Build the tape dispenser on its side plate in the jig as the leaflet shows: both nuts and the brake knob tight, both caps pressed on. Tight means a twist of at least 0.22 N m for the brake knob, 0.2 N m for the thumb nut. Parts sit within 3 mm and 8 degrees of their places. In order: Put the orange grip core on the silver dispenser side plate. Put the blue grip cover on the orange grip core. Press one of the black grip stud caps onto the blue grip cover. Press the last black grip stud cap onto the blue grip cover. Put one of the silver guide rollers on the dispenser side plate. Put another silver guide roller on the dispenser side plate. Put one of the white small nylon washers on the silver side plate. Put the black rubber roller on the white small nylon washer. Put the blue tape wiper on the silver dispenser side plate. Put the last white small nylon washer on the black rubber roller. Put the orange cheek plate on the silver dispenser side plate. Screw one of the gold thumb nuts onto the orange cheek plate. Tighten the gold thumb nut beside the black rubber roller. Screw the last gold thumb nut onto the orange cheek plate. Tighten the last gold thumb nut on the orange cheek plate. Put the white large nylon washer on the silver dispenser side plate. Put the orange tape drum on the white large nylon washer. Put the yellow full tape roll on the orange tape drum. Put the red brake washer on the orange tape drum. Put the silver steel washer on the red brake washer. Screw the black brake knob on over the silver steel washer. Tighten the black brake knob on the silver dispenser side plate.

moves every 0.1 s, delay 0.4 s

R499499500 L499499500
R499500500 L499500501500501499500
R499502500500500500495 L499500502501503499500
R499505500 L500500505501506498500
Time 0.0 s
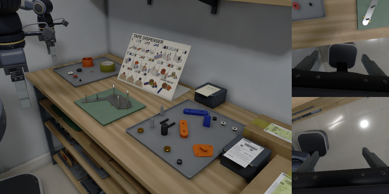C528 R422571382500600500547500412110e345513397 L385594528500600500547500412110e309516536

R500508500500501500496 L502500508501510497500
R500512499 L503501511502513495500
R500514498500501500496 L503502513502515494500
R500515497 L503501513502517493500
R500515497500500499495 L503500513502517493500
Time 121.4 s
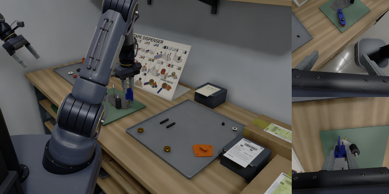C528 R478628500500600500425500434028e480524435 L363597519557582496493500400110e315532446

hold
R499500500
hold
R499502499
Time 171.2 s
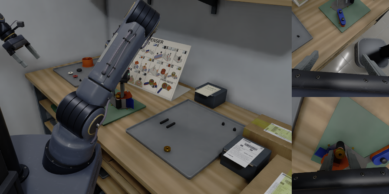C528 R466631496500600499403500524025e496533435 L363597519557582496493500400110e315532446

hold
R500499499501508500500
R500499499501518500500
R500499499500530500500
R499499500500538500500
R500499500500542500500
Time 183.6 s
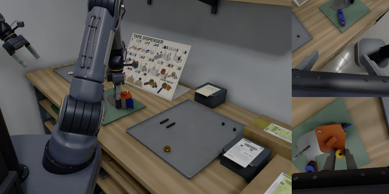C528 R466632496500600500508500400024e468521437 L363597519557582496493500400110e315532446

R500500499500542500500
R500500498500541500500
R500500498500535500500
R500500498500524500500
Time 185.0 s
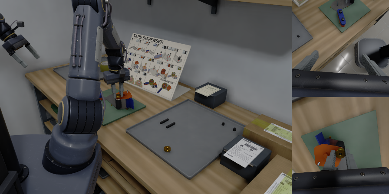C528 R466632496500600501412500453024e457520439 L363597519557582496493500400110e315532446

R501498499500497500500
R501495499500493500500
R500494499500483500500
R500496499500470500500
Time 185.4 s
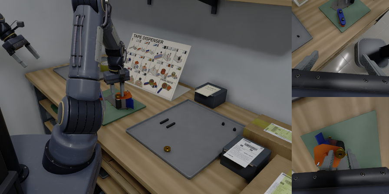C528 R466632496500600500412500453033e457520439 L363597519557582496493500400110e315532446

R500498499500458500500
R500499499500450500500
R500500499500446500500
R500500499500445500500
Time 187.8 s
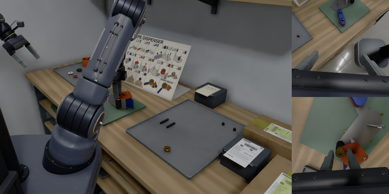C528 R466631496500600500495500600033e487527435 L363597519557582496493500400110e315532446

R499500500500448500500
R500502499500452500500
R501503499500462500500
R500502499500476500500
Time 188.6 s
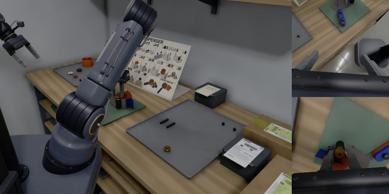C528 R466632496501600500403501526033e494532436 L363597519557582496493500400110e315532446

hold
hold
hold
hold
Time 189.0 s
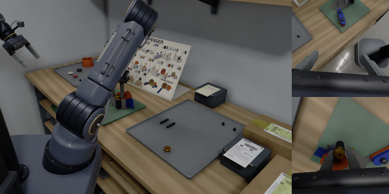C528 R466632496501600500403501524025e494532436 L363597519557582496493500400110e315532446

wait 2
R499499499501508501500
R499499499501518501500
R500500499500529500500
R500500498500536500500
R500500498500539500500
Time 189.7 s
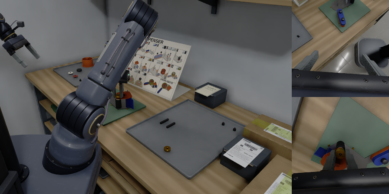C528 R466632496501600500404501527024e494532436 L364597519557582496493500400110e315532446

R500500498500540500500
R500499499500540500500
R500499499500541500500
R500499499500540500500
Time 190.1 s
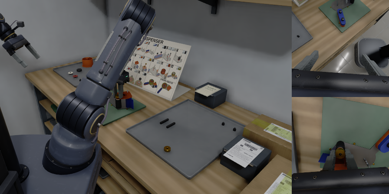C528 R466632496500600500427500569024e491530435 L363597519557582496493500400110e315532446

R500499499500540500500
R500499499500541500500
R499499499500540500500
R499499499500541500500
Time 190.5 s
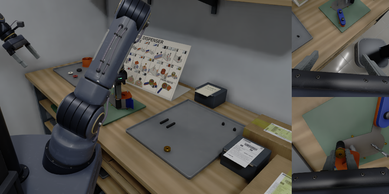C528 R466632496500600500484500599024e488528436 L363597519557582496493500400110e315532446

R499500499500541500500
R499500499500540500500
R499500499500540500500
R499500499500540500500
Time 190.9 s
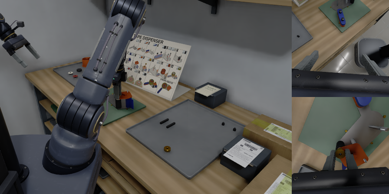C528 R466632496500600500541500591024e485526436 L364597519557582496493500400110e315532446

R499500499500541500500
R499500499500541500500
R499499499500540500500e495498501
R499499499500540500500
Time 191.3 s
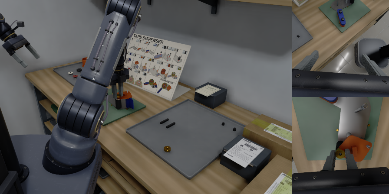C528 R466632496500600500580500560024e481525436 L364597519557582496493500400110e315532446

R499500499500540500500
R499500499500541500500
R499500499500539500500
R499500499500532500500
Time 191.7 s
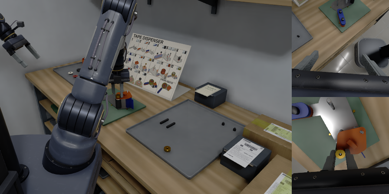C528 R466632496500600500600500499024e478524436 L364597519557582496493500400110e315532446

R500500499500523500500
R500500499500513500500
hold
hold
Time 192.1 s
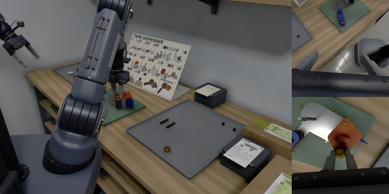C528 R466632496500600500589500454024e475523437 L363597519557582496493500400110e315532446

R500500498500505500500
R499499498500512500500
R499500498500520500500
R499500498500525500500
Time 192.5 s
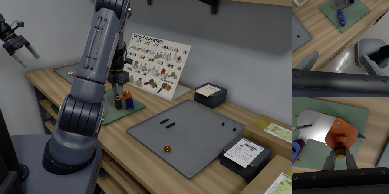C528 R466632496500600500582500443024e474522437 L363597519557582496493500400110e315532446

R499500499500527500500
R499500499500528500500
R499500499500529500500
R499500499500529500500
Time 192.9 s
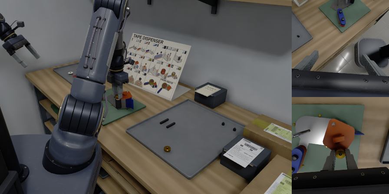C528 R466632496500600500562500422024e472522437 L363597519557582496493500400110e315532446

R499500499500528500500
R499500499500528500500
R500500499500529500500
R500501499500529500500
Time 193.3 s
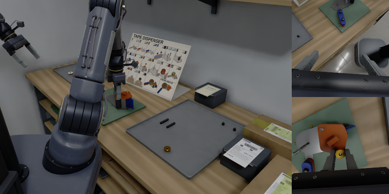C528 R466632496500600500530500405024e469521437 L363597519557582496493500400110e315532446

R500500499500529500500
R500500499500529500500
R500500499500528500500
R500500500500528500500
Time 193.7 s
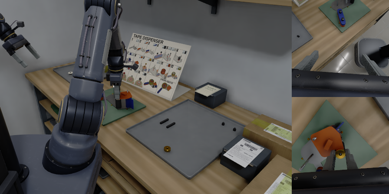C528 R466632496500600500490500401024e465521438 L363597519557582496493500400110e315532446

R500500500500528500500
R500500500500528500500
R500500499500529500500
R500501499500528500500
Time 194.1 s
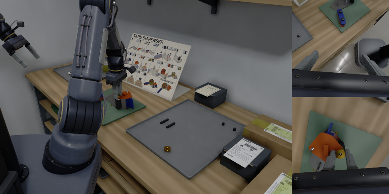C528 R466632496500600500451500413024e462520438 L363597519557582496493500400110e315532446

R500501499500523500500
R500501499500516500500
R500501499500508500500
hold
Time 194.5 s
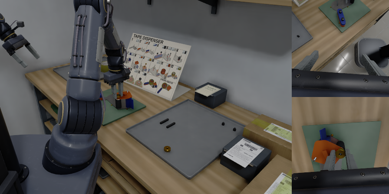C528 R466632496500600500420500440024e457520439 L363597519557582496493500400110e315532446

R500501499500500500500
hold
R500501499500500500515
R500501499500499500509
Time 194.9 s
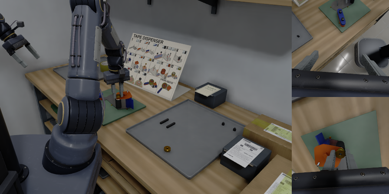C528 R466632496500600500412500453024e456520439 L363597519557582496493500400110e315532446

Re504501501
hold
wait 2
R501498499
R501496499500496500500
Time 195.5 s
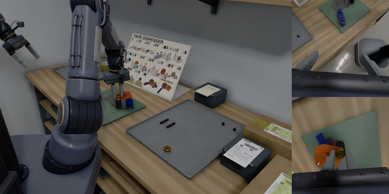C528 R466632496500600500412500453029e457521439 L363597519557582496493500400110e315532446

R500494499500489500500
R500495500500476500500
R500497500500463500500
R501499499500452500500
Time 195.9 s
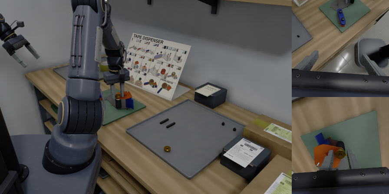C528 R466632496500600500413500451033e457520439 L363597519557582496493500400110e315532446

R500499499500448500500
R500499499500446500500
R500500499500445501500
R501500499500446501500
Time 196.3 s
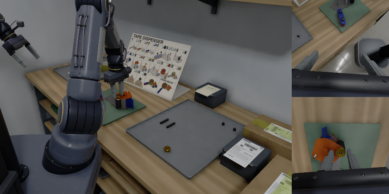C528 R466631496500600500454500411033e461520438 L363597519557582496493500400110e315532446

R500499499500445500500
R500499499500445500500
R500500499500444500500
R500500499500445500500
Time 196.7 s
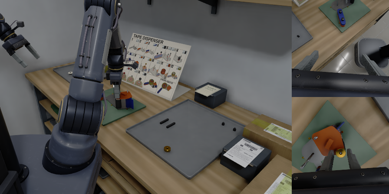C528 R466631496500600500521500402033e468521437 L363597519557582496493500400110e315532446

R500499499500446500500
R500498499500445500500
R501499499500445500500
R501499499500446500500
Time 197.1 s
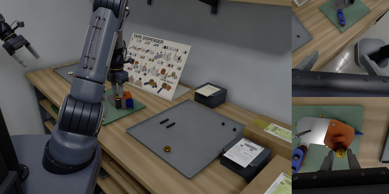C528 R466631496500600500584500446033e474522436 L363597519557582496493500400110e315532446

R501500499500446500500
R500499499500445500500
R499500499500446500500
R499500499500444500500
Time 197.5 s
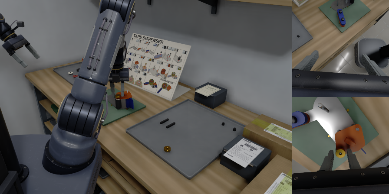C528 R466631496500600500598500522033e479524436 L363597519557582496493500400110e315532446

R500500498500445500500
R500500499500445500500
R500500499500446500500
R500500500500446500500
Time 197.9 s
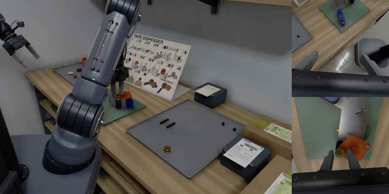C528 R466631496500600500543500590033e483525435 L363597519557582496493500400110e315532446

R501499499500445500500
R501499499500445500500
R500500499500446500500
R500501499500450500500e513509502
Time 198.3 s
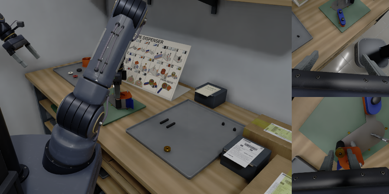C528 R466631496500600500476500597033e488528435 L363597519557582496493500400110e315532446

R500502499500455500500
R501502499500469501500
R500502499500482501500
R500501500500492500500
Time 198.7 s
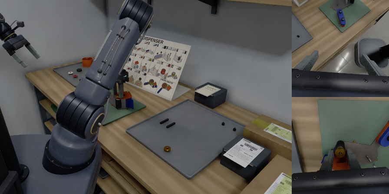C528 R466631496501600500415501553033e492530435 L363597519557582496493500400110e315532446

R500500500500498500479
hold
hold
hold
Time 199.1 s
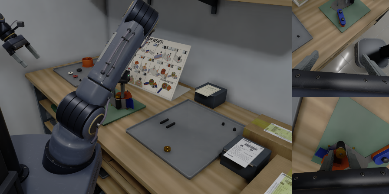C528 R466632496500600500403500524033e495532436 L363597519557582496493500400110e315532446

hold
hold
R500500499501505500500
R499500498501512500500
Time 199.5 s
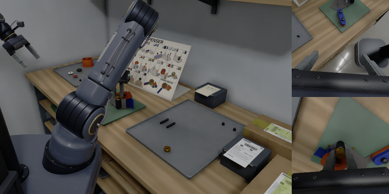C528 R466632496500600500403500524024e495532436 L363597519557582496493500400110e315532446

R499500499500520500500
R499500499500525500500
R499500499500528500500
R499500499500529500500
R498500499500529500500
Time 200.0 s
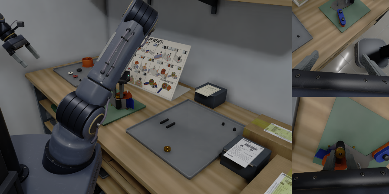C528 R466632496500600500410500544024e494532436 L363597519557582496493500400110e315532446

R498500499500529500500
R498500499500529500500
R497500498500528500500
R497500498500528500500
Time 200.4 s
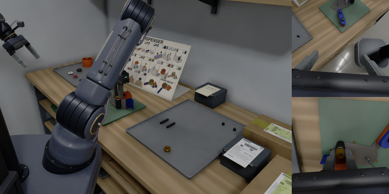C528 R466632496500600500431500572023e491530436 L364597519557582496493500400110e315532446

R497500498500528500500
R497500498500528501500
R497500498500528501500
R496499498500529501500
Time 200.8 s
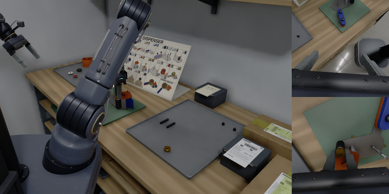C528 R466632496501600500472500596023e489528436 L364597519557582496493500400110e315532446

R496499498500528501500
R496499498500528501500
R496499498500528501500
R496499499500528501500
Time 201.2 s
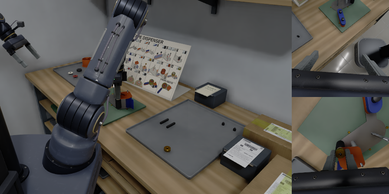C528 R466632496501600500513500599023e486527436 L364597519557582496493500400110e315532446

R496499499500528501500
R496500499500529501500
R495500500500527501500
R495500500500522501500
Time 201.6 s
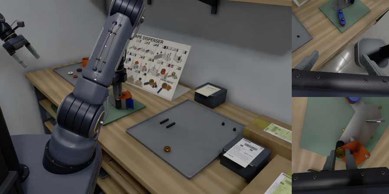C528 R466632496501600500546500589023e484526436 L364597519557582496493500400110e315532446

R496500500500516501500
R496500500500509501500
hold
hold
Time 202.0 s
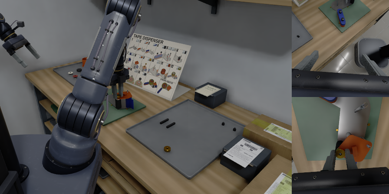C528 R466632496501600500578500563023e481525436 L364597519557582496493500400110e315532446

hold
R497500500
R498500500
hold
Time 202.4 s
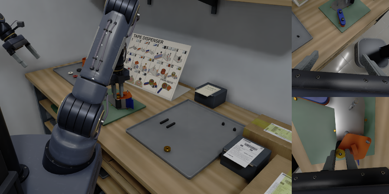C528 R466632496500600500581500558023e481525436 L363597519557582496493500400110e315532446

R499500500
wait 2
R499500500500505501500
R499500500500511501500
R499500500500518500500
R499500500500523500500
R499500500501526500500
R499500500501526500500
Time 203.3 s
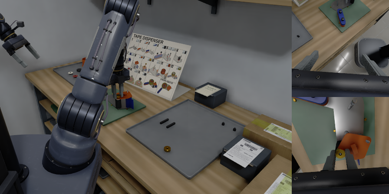C528 R466632496500600499586500552023e480525436 L363597519557582496493500400110e315532446

R499500500501527500500
R499500500500527500500
R499500500500526500500
R499500501501527500500
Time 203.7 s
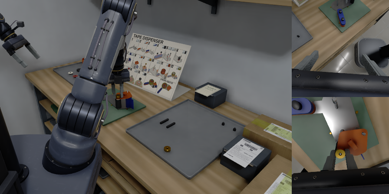C528 R466632496500600500599500514023e478524436 L363597519557582496493500400110e315532446

R499500501501527500500
R499500501501527500500
R499500500500527500500
R499501500500527501500
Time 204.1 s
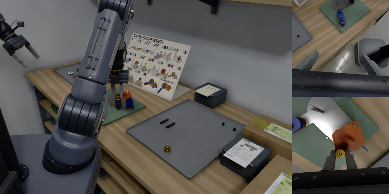C528 R466632496500600499598500481024e475523437 L363597519557582496493500400110e315532446

R499501500501528501500
R498501500501528500500
R498501499500528500500
R498500500500526500500
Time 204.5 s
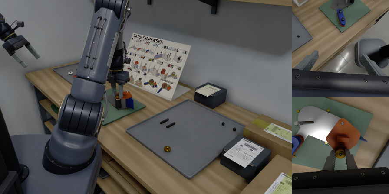C528 R466633496500600500581500442024e473522437 L363597519557582496493500400110e315532446

R499500500500522501500e498501502
R499500500500516501500e500501501
R499500500501509500500
R499500500501504500500
